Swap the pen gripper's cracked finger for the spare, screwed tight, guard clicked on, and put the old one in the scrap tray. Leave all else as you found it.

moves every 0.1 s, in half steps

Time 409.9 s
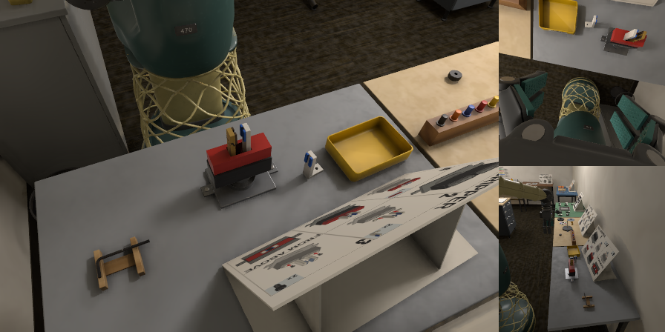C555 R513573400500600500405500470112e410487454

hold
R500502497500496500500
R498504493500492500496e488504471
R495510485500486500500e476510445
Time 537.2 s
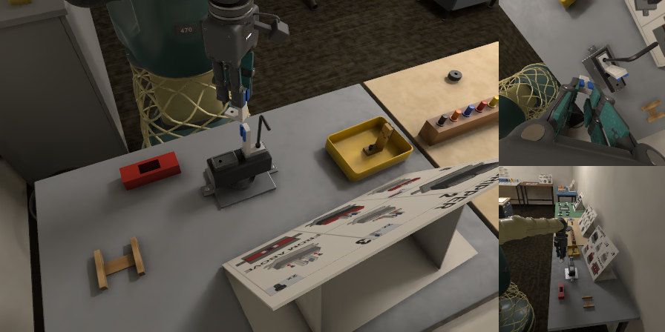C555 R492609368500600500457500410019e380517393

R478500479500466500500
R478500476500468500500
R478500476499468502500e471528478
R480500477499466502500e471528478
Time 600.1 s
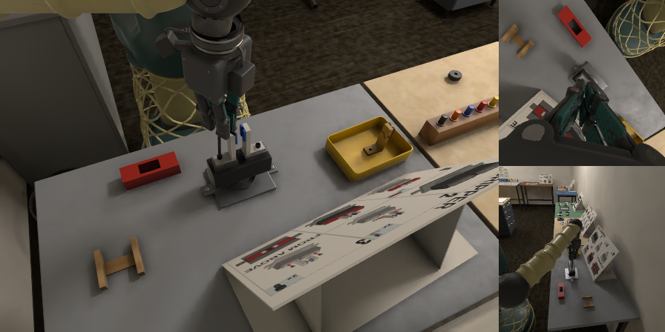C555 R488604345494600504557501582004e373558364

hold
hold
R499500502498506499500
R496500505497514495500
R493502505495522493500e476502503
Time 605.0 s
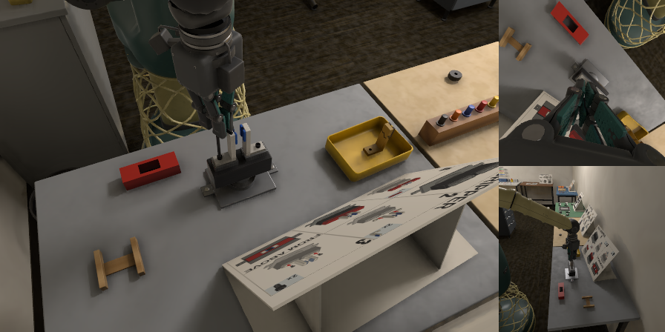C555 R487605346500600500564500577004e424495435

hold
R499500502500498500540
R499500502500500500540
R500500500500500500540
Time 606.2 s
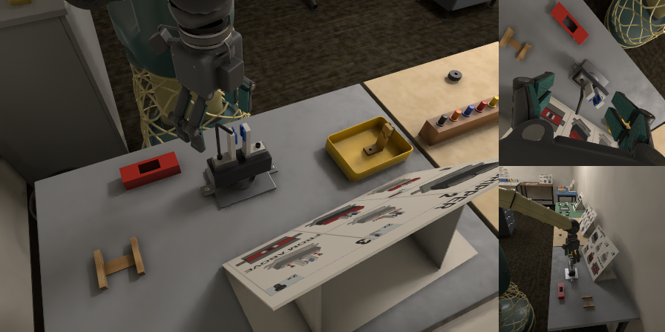C555 R487605346500600500564500577095e424495435

R500500500500468500500
R499500502500450500500
R500500500500436500500e449506462
R500500500500416500500
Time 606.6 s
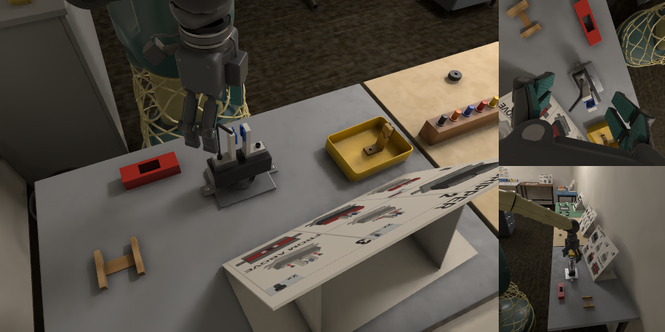C555 R487605347500600500534500594095e416496429

R498500499500402500500e428516439
R500500500500398500500
R502500501500396500500e431528436
R502500501502396501500
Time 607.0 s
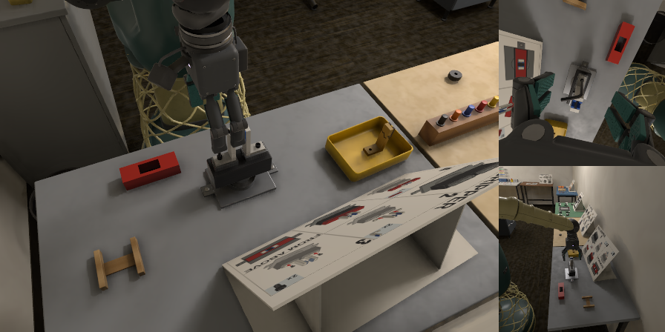C555 R487605347499600500451500587095e401500416

R500500500502396501500e437538436
R500500500501396498500
R500500500501396498500e446542440
R500500500500396500500
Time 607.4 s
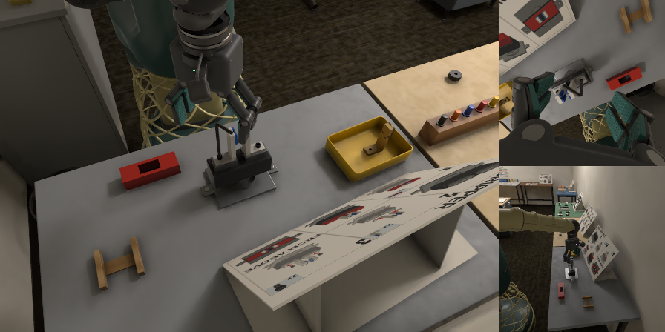C555 R486605346500600500403500526095e388508403

R502500501500398500500e457546445
R502500501500398500500
R500502500500396500500e463550448
R500502500500396500500
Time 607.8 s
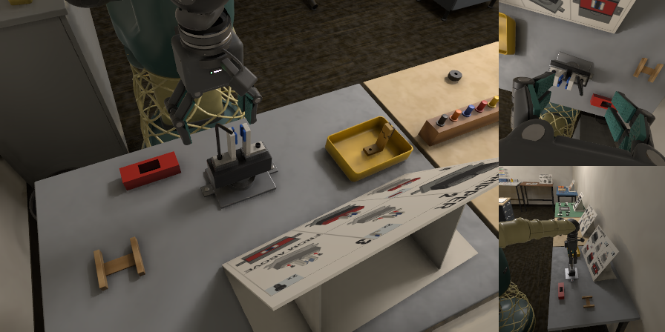C555 R486605346500600499413500450095e379518392

R500500500500396500500e472550455
R502500501500396500500
R500500500502396501500e480550459
R500500500502396501500
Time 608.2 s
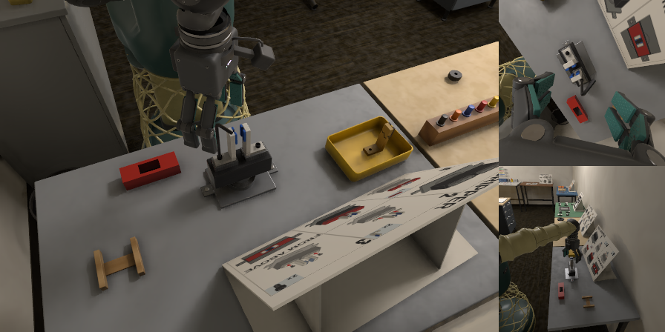C555 R486605346500600500474500403095e374529383

R500502500500396500500e483546464
R502502501500396500500
R502500501500396500500e488546468
R502500501500396500500
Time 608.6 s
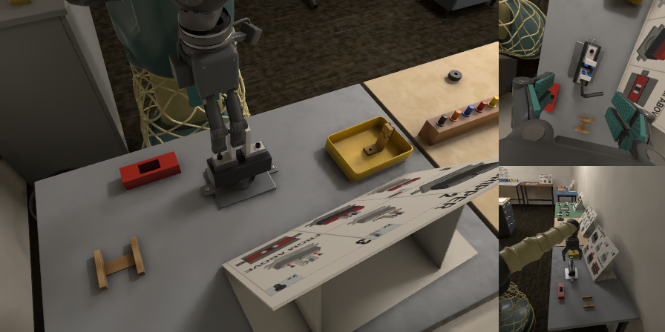C555 R487605346500600500550500413095e371538376

R500500500500396500500e491544474
R500500500500396500500
R502500501500396500500e495540475
R502500501500396500500
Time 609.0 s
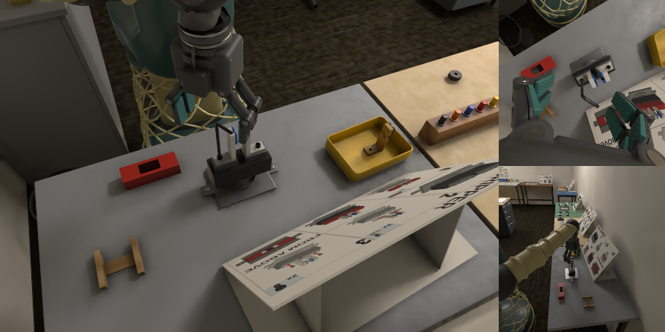C555 R487605346500600500597500474095e369547371

R499502502502396501500e498540477
R500500500500396500500
R500500500500398500500e497536482
R502500501500410500500
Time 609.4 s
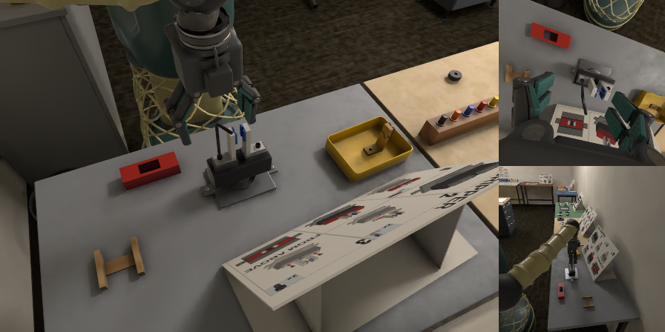C555 R487605346500600500587500549095e368555366

R502500501500426500500e502528486
R500500500500444500500
R500500500500460500500
R502500501500480500500
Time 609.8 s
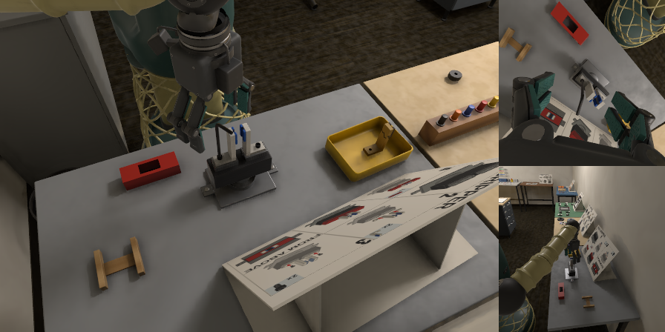C555 R487605346500600500563500578095e368560364

hold
hold
hold
R500498500500500500460
R502498501500500500460
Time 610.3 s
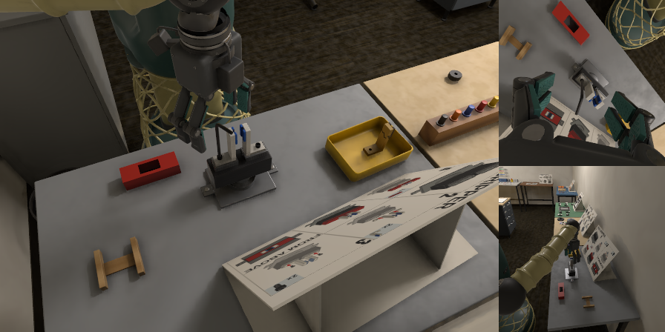C555 R487605346500600500562500578095e368560364

R502500501500500500460
R500500500500500500460
R500500500500500500460
R500498500500500500460
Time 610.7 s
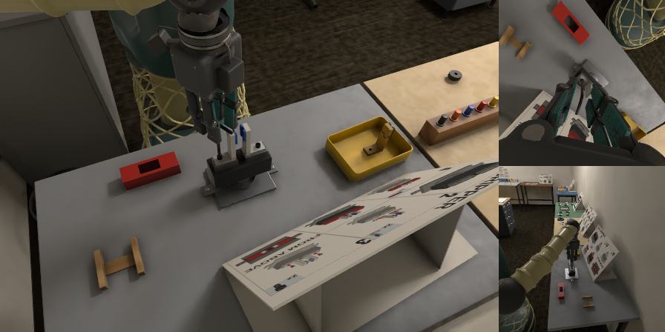C555 R487605346500600500562500578015e368560364

hold
R502500501
hold
hold
R500500500500508500500
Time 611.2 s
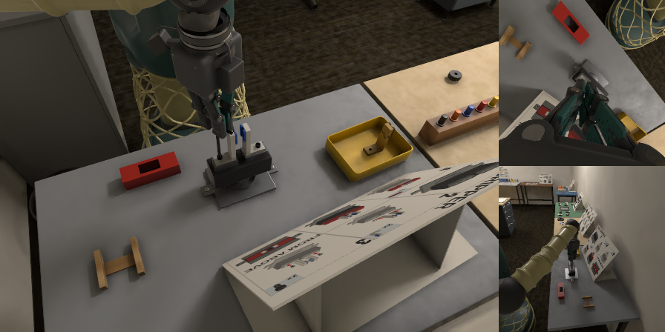C555 R487605346500600500563500578004e368560364

R500502500500520500500
R500502500500534500500e500494503
R502502501500550500500
R500502500500566500500e499480510
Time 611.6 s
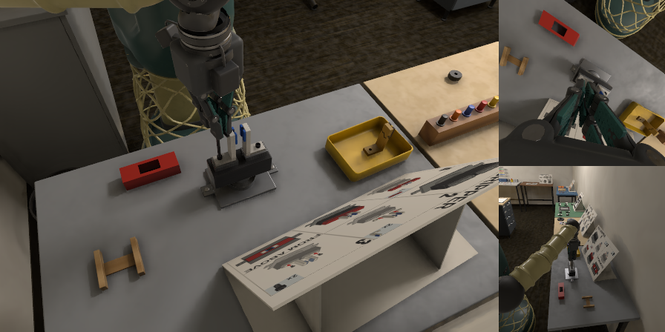C555 R487605346500600500580500560004e368557365

R500502500500580500500
R500502500500590500500e501472514
R502502501502594501500
R502502501500594500500e504468517
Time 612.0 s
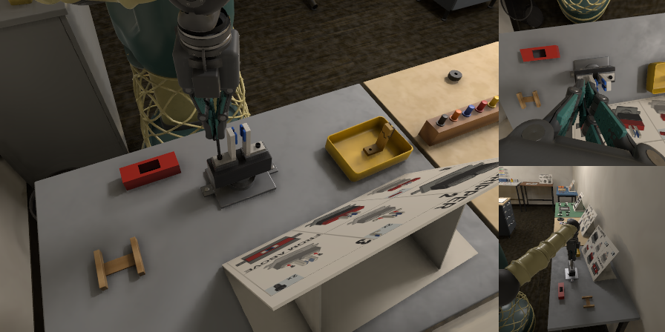C555 R487605346500600501600500491004e368551368

R500502500500592500500
R500502500500592500500e503468518
R500502500500594500500
R502502501499594502500e507466522
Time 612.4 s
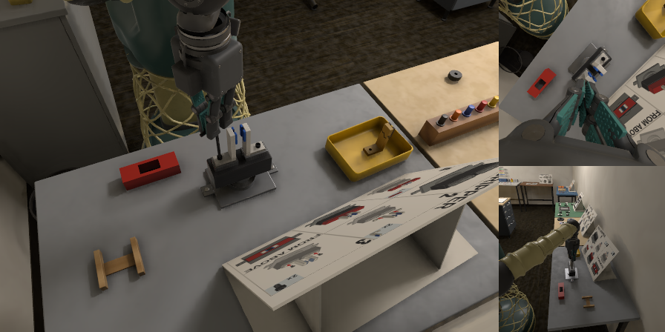C555 R487605346501600500570500429004e369544373

R502502501499592502500
R500502500500592500500e509464523
R500502500500594500500
R500502500500594500500e512462526
